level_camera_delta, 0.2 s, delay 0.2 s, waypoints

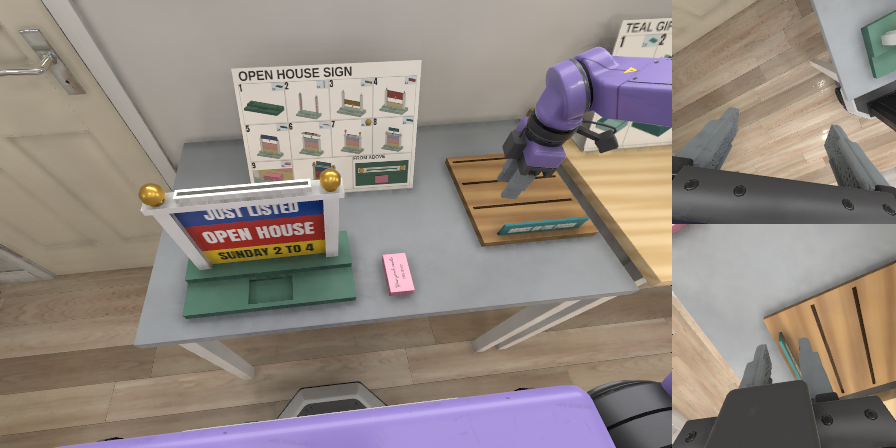R 340 453 400, 0 100 0, 12 0 99, 32. L -570 282 298, 1 100 0, 85 -1 -52, 94. Base. Head -6 56. Camera 1384, 0 83 56, 100 0 0

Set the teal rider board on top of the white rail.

R608543494500487500500 L500500500500501501500 B500500500 E502499
